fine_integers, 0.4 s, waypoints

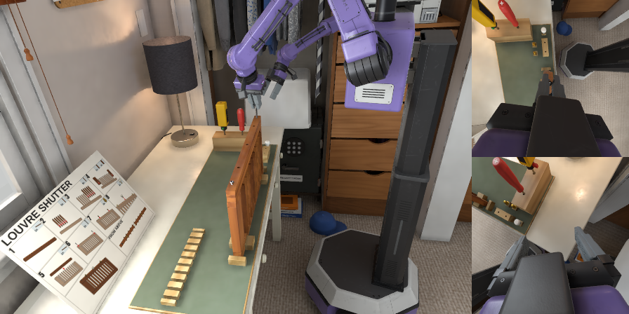R 532 -210 202, 32 50 -81, 76 -64 -9, 94. L 428 190 316, -1 -42 -91, -100 3 0, 10. Base. Camera 5 1208 746, 40 -77 -50, -91 -41 -9
53187,-20981,20167,-24631,-11000,-7408,9400,42809,19020,31573,19445,-20104,4326,968,0,0,0

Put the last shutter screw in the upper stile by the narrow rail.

53203,-20976,20154,-24631,-10998,-7405,9400,42852,19000,30598,19449,-20114,4322,0,4,0,-2
